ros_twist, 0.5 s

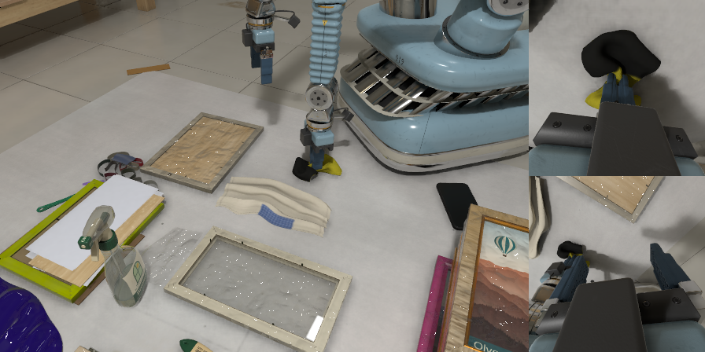R 525 -72 231, 0 0 -100, 0 -100 0, 94. L 421 111 23, 0 0 -100, 0 -100 0, 5. Camera 792 954 730, -20 -75 -64, -96 27 -1

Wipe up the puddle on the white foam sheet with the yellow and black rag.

right_twist: {linear: {x: 0.000, y: 0.000, z: 0.000}, angular: {x: 0.00, y: 0.00, z: 0.00}}
right_gripper: {position: 0.094}
left_twist: {linear: {x: -0.036, y: 0.009, z: -0.001}, angular: {x: 0.01, y: 0.00, z: 0.00}}
left_gripper: {position: 0.000}
